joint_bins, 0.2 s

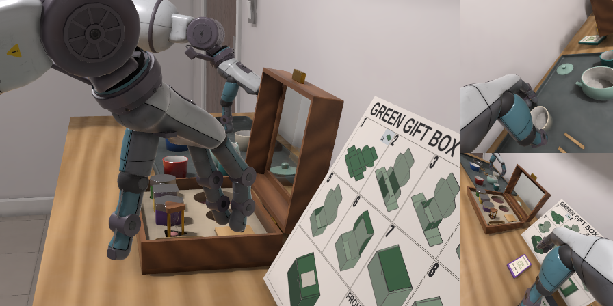R joints 95 88 -48 99 105 -70 -22, 648 -565 164, 0 0 -100, 85 53 0, 119, tips 21 -14 152, 30 130 154, 6 130 155. L joints 136 52 -111 77 107 -44 -10, 910 348 62, 1 -2 -100, -86 50 -2, 72, tips 22 -12 153, 30 -104 155, 6 -104 155. Torso joints 354. Base. Camera 582 -1235 423, 17 95 -26, 98 -17 1

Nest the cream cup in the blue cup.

128 128 128 128 128 128 128 255 128 128 128 128 128 128 128 128 128 125 128 129 128 127 130 128 155 128 128 128 128 128 128 128 128 128 128 128 128 128
